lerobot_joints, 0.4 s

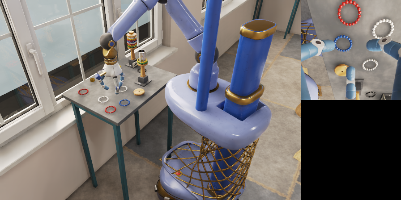R joints -18 36 50 106 -33 55 100, 311 367 902, 0 -1 -100, 96 -29 0, 59, tips 0 -38 139, 32 18 139, -32 18 139. Torso joints 499. Base. Camera -609 891 1609, 62 -51 -60, -64 -76 -2
{"j1.pos": -18.0, "j2.pos": 35.8, "j3.pos": 49.7, "j4.pos": 105.9, "j5.pos": -33.4, "j6.pos": 54.6, "j7.pos": 99.7, "grip.pos": 41, "thumb_x.pos": 0.0, "thumb_y.pos": -37.5, "thumb_z.pos": 138.8, "index_x.pos": 32.2, "index_y.pos": 18.2, "index_z.pos": 138.8, "middle_x.pos": -32.4, "middle_y.pos": 18.5, "middle_z.pos": 139.1, "t1.pos": 498.7, "forward.pos": 0.0, "left.pos": 0.0, "turn_left.pos": 0.0}

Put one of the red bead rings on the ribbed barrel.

{"j1.pos": -27.4, "j2.pos": 43.3, "j3.pos": 44.5, "j4.pos": 101.4, "j5.pos": -38.2, "j6.pos": 51.3, "j7.pos": 105.8, "grip.pos": 41, "thumb_x.pos": 0.0, "thumb_y.pos": -36.7, "thumb_z.pos": 138.8, "index_x.pos": 31.7, "index_y.pos": 18.2, "index_z.pos": 138.9, "middle_x.pos": -32.0, "middle_y.pos": 18.5, "middle_z.pos": 138.5, "t1.pos": 497.8, "forward.pos": 0.0, "left.pos": 0.1, "turn_left.pos": 0.0}
